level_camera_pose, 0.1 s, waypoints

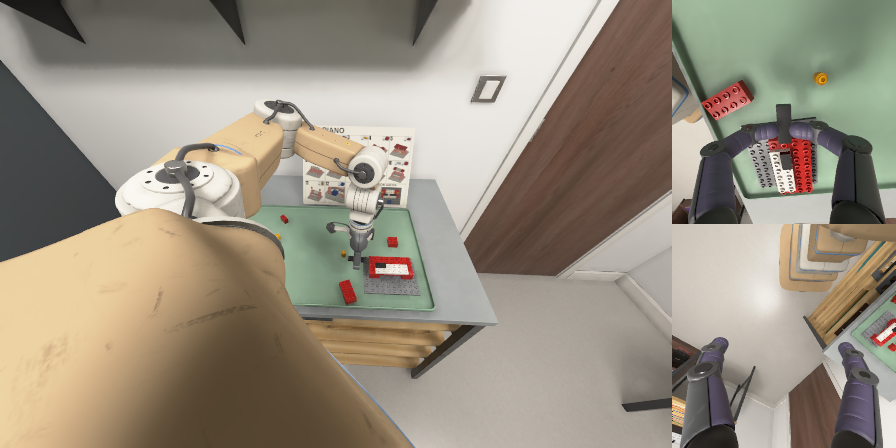R 332 193 -109, 0 100 0, -53 0 84, 126, tips 0 -74 146, 0 74 147. L 60 551 386, 0 100 0, 14 0 99, 10, tips 0 14 129, 0 -13 130. Base. Head 58 46. Camera 613, 0 72 69, 100 0 0
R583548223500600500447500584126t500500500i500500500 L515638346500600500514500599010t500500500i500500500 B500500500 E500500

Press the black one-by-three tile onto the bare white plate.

R583548223500600500447500585126 L529638345500600500516500599000t500498499i500502499
